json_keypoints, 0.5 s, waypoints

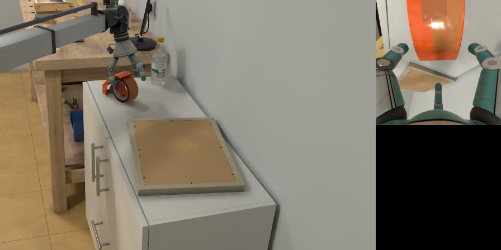R 816 532 114, 18 -28 -94, 98 1 19, 128, tips 0 -72 147, 62 36 147, -62 36 146. Camera 345 -1273 924, 33 82 -48, 94 -34 8
{"arm": {"points": [794.3, 565.5, 227.0, 743.2, 531.5, 100.1, 888.5, 532.5, 127.5], "thumb": [0.0, -72.1, 146.9], "index": [62.2, 35.8, 146.6], "middle": [-62.3, 36.0, 146.5]}}

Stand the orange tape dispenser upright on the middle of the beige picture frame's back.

{"arm": {"points": [794.0, 566.9, 185.4, 744.0, 531.5, 58.5, 888.9, 532.8, 86.9], "index": [61.8, 36.1, 146.4], "middle": [-62.6, 36.3, 146.4]}}
